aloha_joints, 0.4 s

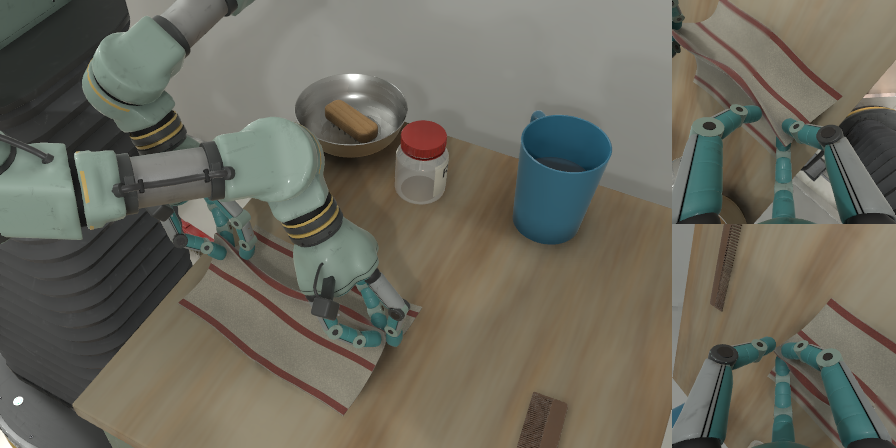R joints 90 18 -99 68 -134 77 37, 718 -121 61, 48 -3 -87, -87 3 -49, 9, tips 0 -20 147, 5 2 144, -11 4 146. L joints 95 0 -103 102 -143 94 -42, 491 -97 61, 44 -6 -90, -48 -86 -18, 20, tips 0 6 145, 32 -19 147, -9 -6 147. Torso joints 386. Camera 922 -551 759, -34 58 -74, 87 48 -2
[1.665, 0.005, -1.806, 1.789, -2.495, 1.643, -0.741, 0.14, 0.000, 0.006, 0.145, 0.032, -0.019, 0.147, -0.009, -0.006, 0.147, 1.567, 0.321, -1.721, 1.190, -2.344, 1.351, 0.649, 0.06, 0.000, -0.020, 0.147, 0.005, 0.002, 0.144, -0.011, 0.004, 0.146, 0.386]

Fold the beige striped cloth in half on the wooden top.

[1.762, -0.101, -1.730, 1.674, -2.382, 1.692, -0.808, 0.04, 0.000, 0.003, 0.144, 0.032, -0.019, 0.147, -0.002, -0.001, 0.143, 1.670, 0.400, -1.709, 1.237, -2.276, 1.420, 0.550, 0.04, 0.000, -0.019, 0.147, 0.002, 0.001, 0.142, -0.009, 0.004, 0.146, 0.386]
